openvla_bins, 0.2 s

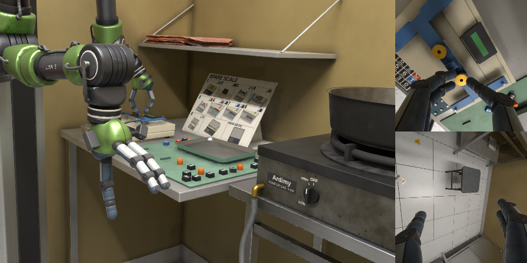R -112 115 733, 41 89 -19, 64 -43 -63, 126, tips 0 -75 146, 12 74 147, -12 74 147. L -240 -94 1810, -6 98 21, 100 6 0, 18, tips 0 18 145, 12 -17 147, -12 -17 147. Base. Camera 423, 5 -98 -21

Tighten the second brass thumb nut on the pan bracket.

128 128 128 128 128 128 255 128 128 128 128 128 128 128 128 128 127 127 128 133 42 109 39 128 128 128 128 128 128 128 129 128 128 128 128
